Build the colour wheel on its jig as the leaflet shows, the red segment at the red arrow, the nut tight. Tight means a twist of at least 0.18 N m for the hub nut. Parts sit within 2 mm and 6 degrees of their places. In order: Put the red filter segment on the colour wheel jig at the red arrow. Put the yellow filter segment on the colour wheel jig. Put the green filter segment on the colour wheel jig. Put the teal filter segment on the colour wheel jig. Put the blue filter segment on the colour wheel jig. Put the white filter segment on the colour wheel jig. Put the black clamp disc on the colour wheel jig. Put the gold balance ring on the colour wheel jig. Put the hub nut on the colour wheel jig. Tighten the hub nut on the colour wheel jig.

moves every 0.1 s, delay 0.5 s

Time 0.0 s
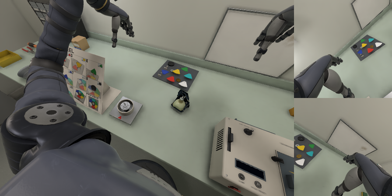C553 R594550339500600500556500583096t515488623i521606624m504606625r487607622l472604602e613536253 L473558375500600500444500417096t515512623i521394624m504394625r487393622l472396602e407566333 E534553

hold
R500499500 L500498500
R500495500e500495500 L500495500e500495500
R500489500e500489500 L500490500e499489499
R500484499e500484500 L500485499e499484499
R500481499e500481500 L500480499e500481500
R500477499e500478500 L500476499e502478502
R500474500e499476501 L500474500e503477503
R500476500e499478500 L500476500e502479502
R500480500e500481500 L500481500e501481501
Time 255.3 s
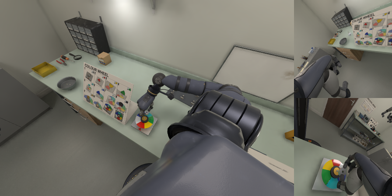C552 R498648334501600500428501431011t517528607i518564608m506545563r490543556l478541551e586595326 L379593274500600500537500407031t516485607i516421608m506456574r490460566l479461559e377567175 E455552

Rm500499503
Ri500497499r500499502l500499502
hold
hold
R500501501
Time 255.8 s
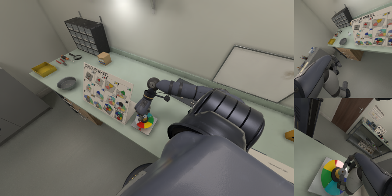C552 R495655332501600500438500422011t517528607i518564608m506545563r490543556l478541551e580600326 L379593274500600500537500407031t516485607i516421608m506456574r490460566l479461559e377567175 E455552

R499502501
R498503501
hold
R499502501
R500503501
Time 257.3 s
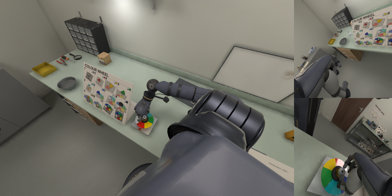C552 R495658333500600500437500422011t518528606i518564608m506544566r490542559l478540554e579602326 L379593274500600500537500407031t516485607i516421608m506456574r490460566l479461559e377567175 E455552

hold
R501500501t500503499i500496499
Rt500501500i500499500
Rt500499500i500501500r500500501l500500501
Rt500497500i500502500
Rt500495500i500504500
Rt499495500i499506500m500500501
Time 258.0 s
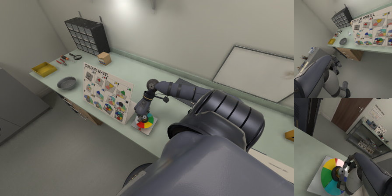C552 R495657333500600500437500422010t518529607i518564608m506544564r490542557l478541552e579601326 L379593274500600500537500407031t516485607i516421608m506456574r490460566l479461559e377567175 E455552

Rt499495500i499507500m500499505r500498503l500500502
Rm500499507r500498504
Ri500502499m500499507r500499503l501498503
Rm500500505r500500502l501498503
Rr500500502l500499502
Rt500501499l500500502
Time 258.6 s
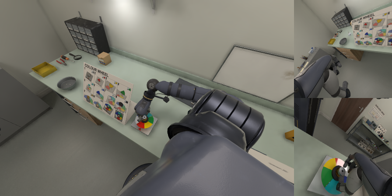C552 R495658333501600500437500422018t517524607i517569608m506544565r490542558l478541553e579601326 L379593274500600500537500407031t516485607i516421608m506456574r490460566l479461559e377567175 E455552

Rr500500502l500500502
Rm500500501r500500502
Rr500500502
Rl501500501
hold
hold
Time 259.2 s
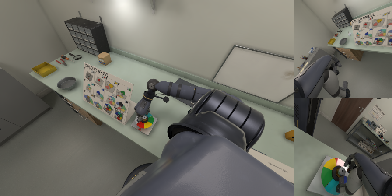C552 R495658333500600500437500422021t517522606i517572607m506543574r490541564l478539558e579601326 L379593274500600500537500407031t516485607i516421608m506456574r490460566l479461559e377567175 E455552

R500500498
R501501498
R501503499
R501505500
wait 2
R500500500
hold
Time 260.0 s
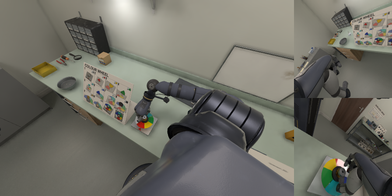C552 R495658332500600500438500422020t517522606i517572607m506543574r490541566l479539559e580601325 L379593274500600500537500407031t516485607i516421608m506456574r490460566l479461559e377567175 E455552

hold
Rt500504500i500495500
hold
R499500500
Rt501502500i501495500
hold
Rt500502500i500495500
Rt500500501i499500500
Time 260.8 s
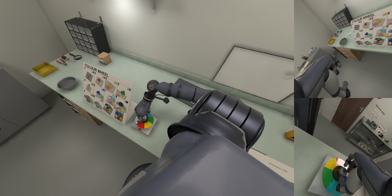C552 R495659332500600500437500422018t517524606i517570607m506543574r490541566l479539559e579602325 L379593274500600500537500407031t516485607i516421608m506456574r490460566l479461559e377567175 E455552

Rt500502499i500496498m500500499r500500499l500500499
Rt500507497i501493496m500500497r500500497l500500497
Rt501510496i502490495
R500500500500505501500m500500497r500500497
R500500500500527500500t501510497i502489496m500500497r500500497l501501498
R500501500500549500500m500500497l501501498e533492474
R501501499500558500500t501510496m500500497r500500497l501501498e533498463
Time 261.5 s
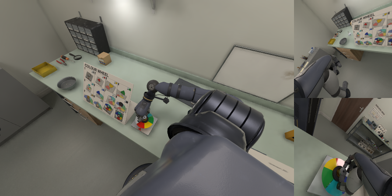C552 R495659332500600500437500422012t517527607i517565608m506543574r490541566l479539559e579602325 L379593274500600500537500407031t516485607i516421608m506456574r490460566l479461559e377567175 E455552

R501501499500558501500m500500497r500500497l500500498e524513451
R500501499500558501500e510532435
R500501499500559500500i502489495m500500497r500501497l500500498
R499501499500560500500e468554410
R499502499500561500500
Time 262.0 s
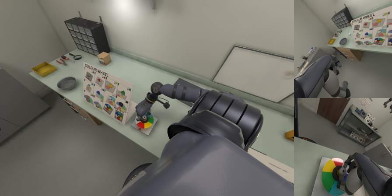C552 R495659333501600500413501450010t517528606i518564607m506543569r490541561l479540555e587600320 L379593274500600500537500407031t516485607i516421608m506456574r490460566l479461559e377567175 E455552

R499502498500561499500m500501498r499501499l500501499e436541422
R498502498499561499500e444527459
R498502498499562499500e456519494
R498502499500562499500m500501499r500501499l500501499e459517519
R498502500500561499500e451517523
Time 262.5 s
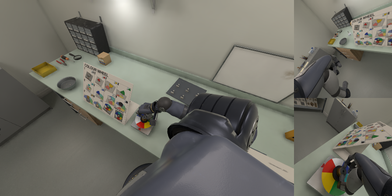C552 R495659333499600500409500542010t517528607i518564608m506543566r491541558l479540553e587617285 L379593274500600500537500407031t516485607i516421608m506456574r490460566l479461559e376567175 E455552

R498501500500559499500e439515508
R497501500500539499500
R497501500499516499500t502508496i501491496
R498501501499503500500t501503499i500496499
Rt500499500i501500500
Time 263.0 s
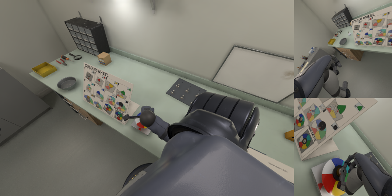C552 R496659332499600500510500599011t516528606i518564608m506544563r490542556l478541551e561631268 L379593274500600500537500407031t516485607i516421608m506456574r490460566l479461559e377567175 E455552

Rt500497500i500502500
Rt500496501i500503500
Rt500495501i499504499
Rt500496500i499506500m500499505r500498503l500499501
Rm500499506r500498506l501498505
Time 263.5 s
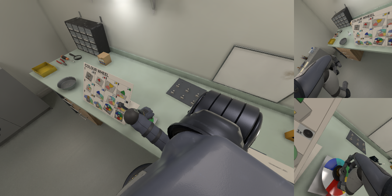C552 R496659332499600501563500578011t516529606i518564608m506545563r490543556l478542551e544635269 L379593274500600500537500407031t516485607i516421608m506456574r490460566l479461559e377567175 E455552

Rm500500506r500499505l500498504
Rm500500506r500500503l501498506
R500500500500497500500m500500505r500500502
R501500501500478500500m500499504r500500502l501499504
R501500501500455500500r500500502l500500502e560489517
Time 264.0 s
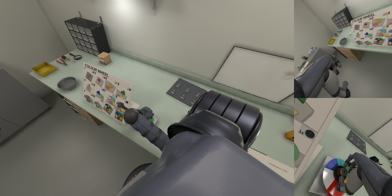C552 R495659332500600500562500578019t516523607i517569607m506545563r490542556l478542551e544635269 L379593274500600500537500407031t516485607i516421608m506456574r490460566l479461559e377567175 E455552

R501500500500442500500m500500501r500500502
R501500500500439500500m500500501r500500502e580467538
R500500500500438501500r500500502l500500501
R499500500500438501500
R499499500499440501500e553431572
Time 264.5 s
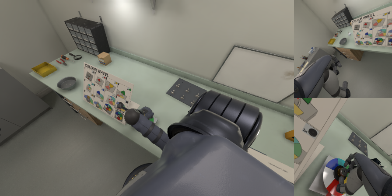C552 R496659332500600500552500585021t516522607i517572608m506544573r490541562l479539558e549635270 L379594274500600500537500407031t516485607i516421608m506456574r490460566l479461559e377567175 E455552

R499499500499441501500t501500500
R499499500499448501500
R499499500499457501500
R500499500499462501500
R501499501500465501500
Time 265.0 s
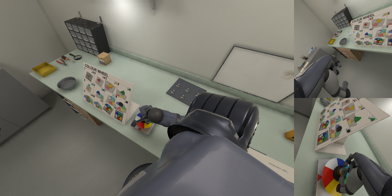C552 R495660333501600500457500590021t516522607i517572608m506544574r490541565l478539560e586616292 L379593274500600500537500407031t516485607i516421608m506456574r490460566l479461559e377567175 E455552

R501499502500467501500
R501500502500468500500
R500500501500468500500
R499500499499462500500
R499500499499453500500
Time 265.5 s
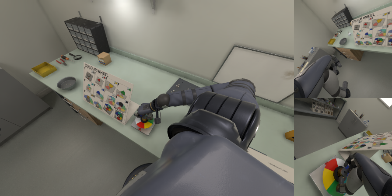C552 R495660332501600500401501512021t517522607i517572608m506544574r490541566l478539560e593582327 L379593274500600500537500407031t516485607i516421608m506456574r490460566l479461559e377567175 E455552

R499499499499458501500
R499499499499477501500
Rt500505500i500495500
hold
Ri500495500
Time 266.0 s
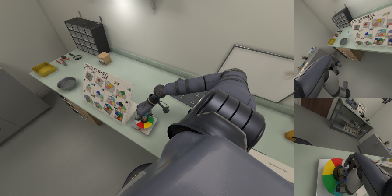C552 R495660332501600501409501458021t517522607i517572608m506544574r490541566l478539560e586581334 L379593274500600500537500407031t516485607i516421608m506456574r490460566l479461559e377567175 E455552

Ri501495500
Rt500497500i501495500
Ri501495500
R500500500
Rt500504499i500497498m500500499l501500499
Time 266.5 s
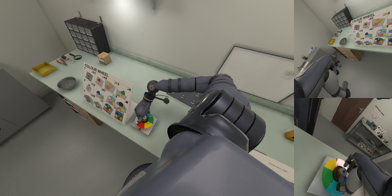C552 R495659332499600500438499422016t517525607i517569608m506544574r490541566l478539560e580587336 L379593274500600500537500407031t516485607i516421608m506456574r490460566l479461559e377567175 E455552

Rt501509497i501493496m500500497r500500497l501500497
Rt501512496i502490494
Rm500500497
Rt501511497i502489495m500500497r500500497l501500497
R501500500501510500500m500500497
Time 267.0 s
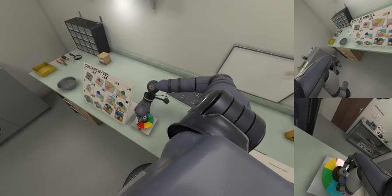C552 R495659332500600500438499422015t517523607i518563608m506544574r490541566l478539560e580587336 L379593274500600500537500407031t516485607i516421608m506456574r490460566l479461559e377567175 E455552

R501501500501530499500t501510496i502488494m500500497r500500497
R501501501500545499500m500500497r500500497l500500498
R501501500500545500500e522482490
R501501499500540501500m500500497r500501497l500501498e520497483
R500501498499538501500e520516472
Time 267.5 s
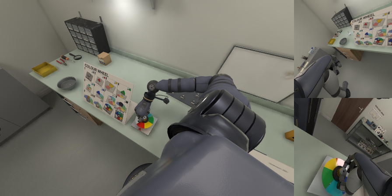C552 R495659332500600500437499422011t517528606i518564608m506544570r490541562l479539557e580587336 L379593274500600500537500407031t516485607i516421608m506456574r490460566l479461559e377567175 E455552

R500501498499541501500e519537455
R500500498500544500500m500501498r499501499l500501499
R500500499501547500500e503565427
R500501499501551499500e487569421
R500501499500555499500r500501499l500501499
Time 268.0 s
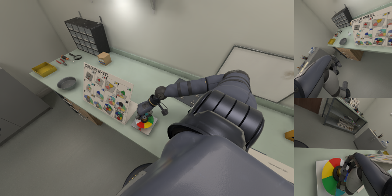C552 R495660333500600500402500478011t517528607i519564608m506544566r491541558l479539553e590580331 L379593274500600500537500407031t516485607i516421608m506456574r490460566l479461559e377567175 E455552

R499501499500558500500e450562423
R499501499500561500500
R499501499500562499500e426543448
R498501499499562499500e433529483
R498501500500561499500e433522495
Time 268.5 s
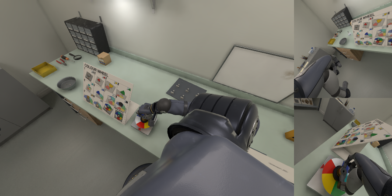C552 R495659333499600500412499548011t517528607i519564608m506545563r490542557l479541552e593606300 L379593274500600500537500407031t516485607i516421608m506456574r490460566l479461559e376567175 E455552

R498500500500557499500
R498500499499537499500
Rt502507497i501491496
Rt500502499i500497499
R499500500500500500500t500499500i500501500
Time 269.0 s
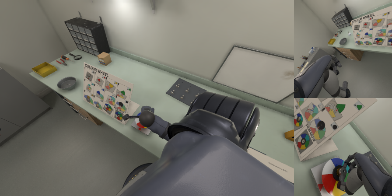C552 R496660333499600500513500599011t517528607i519564608m506545563r490543556l478541551e563631272 L379593274500600500537500407031t516485607i516421608m506456574r490460566l479461559e377567175 E455552

Rt499497500i500502500
Rt500496500i500503500
Rt500495500i500504499
Rt500496500i499507499m500499505r500500503l500500503
R500500500i499505500m500498507r500499504l500499503
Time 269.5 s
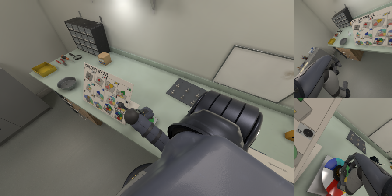C552 R496659332500600500562500578011t517528607i518564608m506545563r490543556l478541551e544635268 L379593274500600500537500407031t516485607i516421608m506456574r490460566l479461559e377567175 E455552

Ri499503500m500499509r500498507l501498506
Rm500500506r500499504l500499504
R500500500500496500500m500501504r500501504l500500503
R500500501500475500500r500500502l500500502e534496509
R501500501500453500500r500500502
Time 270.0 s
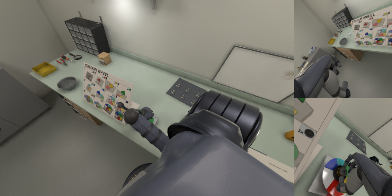C552 R496659332500600500562500578019t516523607i518569608m506544564r490543556l478541551e543635268 L379593274500600500537500407031t516485607i516421608m506456574r490460566l479461559e377567175 E455552

R502500501500442500500m500500501e578478528
R501500500500439501500r500499501l500500501
R499500500500438501500r500499501e576454552
R498500499500438500500
R498499499499440500500r500500501l501499501
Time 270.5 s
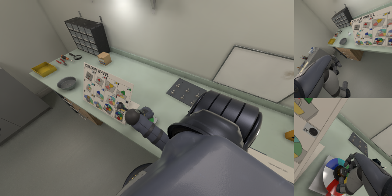C552 R496659332500600500550500587021t516522607i517572608m506544573r490542564l478540557e549634269 L379593274500600500537500407031t516485607i516421608m506456574r490460566l479461559e377567175 E455552

R499499499499442501500e533423580
R499499500499449502500
R500499501499457501500
R500499501499461501500
R500499501499464501500
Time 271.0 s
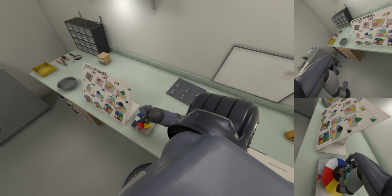C552 R495660333501600501445500584021t516522607i517572608m506544574r490540565l478540559e587615292 L379593274500600500537500407031t516485607i516421608m506456574r490460566l479461559e377567175 E455552

R501499502500467500500
R501499502500468500500
R500500501499467500500
R499500500499461501500
R499499499500453501500
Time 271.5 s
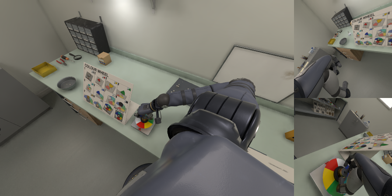C552 R495660332501600500400501509021t516522607i517572608m506544574r490540566l479539560e593582327 L379593274500600500537500407031t516485607i516421608m506456574r490460566l479461559e377567175 E455552

R499499499500461501500
R499499500499481500500
hold
hold
hold
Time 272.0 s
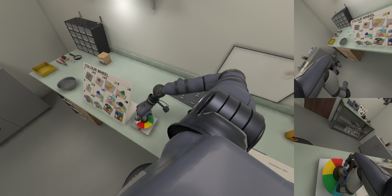C552 R495660333501600500414501448021t516522607i517572608m506544574r490540566l479539560e585581334 L379593274500600500537500407031t516485607i516421608m506456574r490460566l479461559e377567175 E455552

hold
Rt501501500i500499500
Rt501505499i500495500
R501500500
Ri500495500
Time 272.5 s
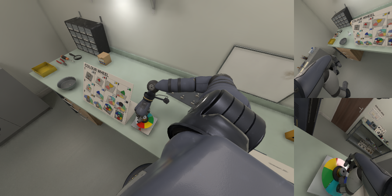C552 R495659332500600500438500422021t516522607i517572608m506544574r490540566l479539560e580587336 L379593274500600500537500407031t516485607i516421608m506456574r490460566l479461559e377567175 E455552

Rt500502500i500495500
Ri500495500
Rt501502500i501495500
Rt500500499i500498499
Rt500504498i501495497m500500498r500500498l500501498
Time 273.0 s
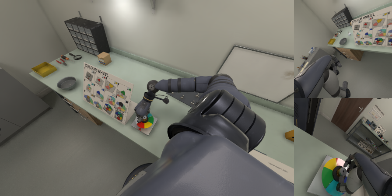C552 R495659332500600500437500422016t517525606i517569608m506544574r490540566l479539560e580587336 L379593274500600500537500407031t516485607i516421608m506456574r490460566l479461559e377567175 E455552

Rt501508497i502491495m500500497r500500497l500500497
Rt501509497i502490495m500500497l501500497
R500500500500513500500t501510497i502488495m500500497r500500497l501500497
R501500500501534500500m500500497r500500497
R501500500501546500500m500500497l500500498e525477491
R501500500500544500500t501510496m500500497r500500497l500500498e522485488
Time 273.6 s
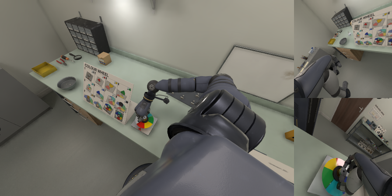C552 R495659332500600500437500422011t517527606i518564608m506544573r490540565l479539559e580587336 L379593274500600500537500407031t516485607i516421608m506456574r490460566l479461559e377567175 E455552

R500500500499540501500e519500482
R499501499499539501500m500500497r500501497l500501498e519522468
R499501498500542500500e518544450
R500501498500545500500m500500497r499501498l500501498
R500501498501549500500
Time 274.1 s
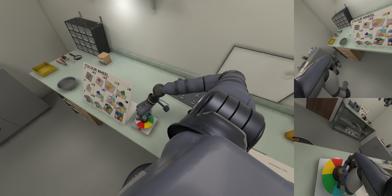C552 R495659333500600501408501461010t517528607i518564608m506544569r490540561l479539555e586581334 L379593274500600500537500407031t516485607i516421608m506456574r490460566l479461559e377567175 E455552

R500501499501553499500e481569419
R499501499500557499500m500501498r500501499l500501499
R499501499500559500500
R499501499500561500500e429551432
R499502498499562499500r500501499e429537460
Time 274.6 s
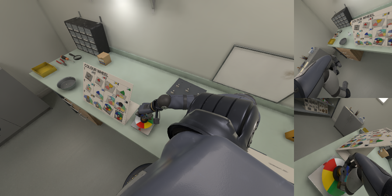C552 R495659332499600499406499535011t517528607i518564608m506544565r490541557l479540552e595594314 L379593274500600500537500407031t516485607i516421608m506456574r490460566l479461559e376567175 E455552

R499502499499562499500e434526489
R499501500499561499500e430520494
R498501499500552499500
R498501500500529499500
R498501500499509499500t501506497i501493497
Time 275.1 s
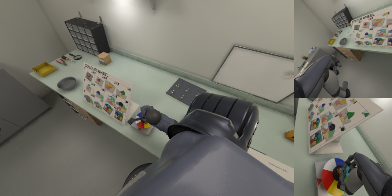C552 R496659333499600500486500599011t517528607i518564608m506545562r490542556l478542551e574626274 L379593274500600500537500407031t516485607i516421608m506456574r490460566l479461559e377567175 E455552

Rt500501500i500498500
Rt500498500i500501500
Rt500497501i500502500
Rt500495500i499504499
Rt500493501i499507499m500500502r500499501l500499501
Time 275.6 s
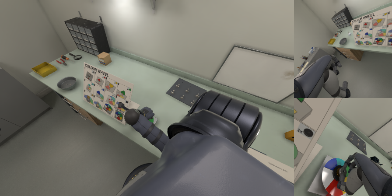C552 R496659332499600501562500579011t517528607i518564608m506545562r490543556l478542551e544635267 L379593274500600500537500407031t516485607i516421608m506456574r490460566l479461559e377567175 E455552

Rt500496499m500499506r500497503
Rm500498507r500498506l501498505
Ri500501500m500498508l501499504
Rm500500506l501498504
R500500500500491500500r500500502l500500504
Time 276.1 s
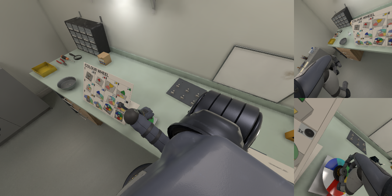C552 R496660332500600500562500578015t516525607i517566608m506545562r490543556l478542551e543635267 L379593274500600500537500407031t516485607i516421608m506456574r490460566l479461559e377567175 E455552

R501500501500468500500m500501502r500500502l500500504e543494511
R501499501500448500500r500500502
R502499501500440500500m500500501r500500502e580475532
R501500500500439501500r500500502
R499500500500439501500r500500502e574451555
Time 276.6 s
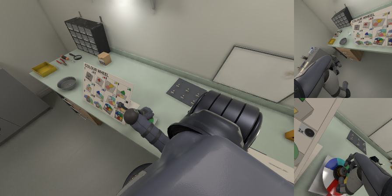C552 R495660332500600500561500579021t517521606i517572608m506543572r490540562l479539556e543635267 L379593274500600500537500407031t516485607i516421608m506456574r490460566l479461559e377567175 E455552

R498499500500440501500
R499499500499442501500
R499500500499445501500
R499499500499452501500
R500499500499458501500
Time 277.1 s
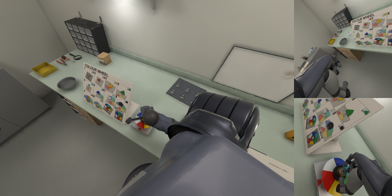C552 R495660332501600500470500595021t516521606i517572608m506543574r490540565l478539560e575625280 L379593274500600500537500407031t516485607i516421608m506456574r490460566l479461559e376567175 E455552

R500499501499462501500
R501499502499465501500
R501499503500468501500
R500499502500468500500
R500500500500466500500
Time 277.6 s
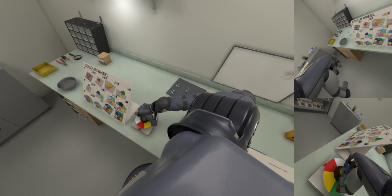C552 R495660332501600500406501535021t516521606i517572608m506543574r490540566l479539560e595592317 L379593274500600500537500407031t516485607i516421608m506456574r490460566l479461559e377567175 E455552

R499500499499459500500
R499500500499453500500
R498499500499464501500
Rt500503500i500498500
R500500500500497500500t501505500i501495500
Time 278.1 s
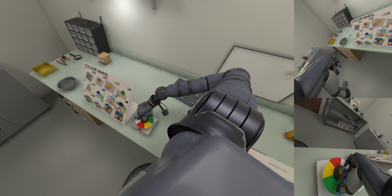C552 R495660333501600501406501465021t516521606i517572608m506543574r490540566l479539560e589578333 L379593274500600500537500407031t516485607i516421608m506456574r490460566l479461559e377567175 E455552

hold
Ri501495500
R500500500t500502500i500495500
Ri500495500
Ri500495500
